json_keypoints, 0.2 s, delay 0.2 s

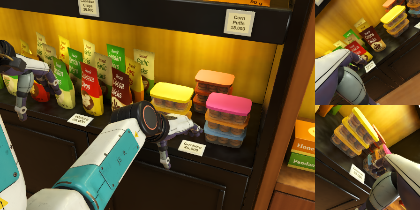R 427 -345 662, 19 -24 -95, 96 -16 24, 93, tips 15 -10 122, 21 103 119, 4 105 123, -13 105 119, -28 102 98. L 310 -43 793, 0 0 -100, -100 0 0, 93, tips 15 10 122, 21 -103 119, 4 -105 123, -13 -106 119, -28 -102 98. Camera -123 -501 1151, 79 31 -54, 37 -93 1
{"right": {"points": [403.3, -315.7, 776.1, 372.4, -335.6, 648.6, 480.9, -353.6, 675.3], "thumb": [14.9, -9.8, 122.0], "index": [21.3, 103.4, 119.0], "middle": [4.0, 105.1, 122.9], "ring": [-12.5, 105.4, 119.4], "little": [-28.4, 101.5, 98.4]}, "left": {"points": [309.7, -42.6, 913.4, 253.2, -42.5, 793.4, 366.3, -42.6, 793.4], "thumb": [15.0, 9.7, 122.0], "index": [21.3, -103.4, 119.1], "middle": [4.0, -104.9, 122.9], "ring": [-12.6, -105.6, 119.4], "little": [-28.4, -101.5, 98.4]}}

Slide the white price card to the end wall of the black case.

{"right": {"points": [416.3, -314.2, 753.5, 387.5, -336.5, 625.9, 495.2, -354.8, 654.9], "thumb": [14.8, -9.7, 122.0], "index": [21.3, 103.4, 119.1], "ring": [-12.6, 105.3, 119.5]}, "left": {"points": [309.6, -42.5, 913.3, 253.1, -42.4, 793.3, 366.2, -42.5, 793.3]}}
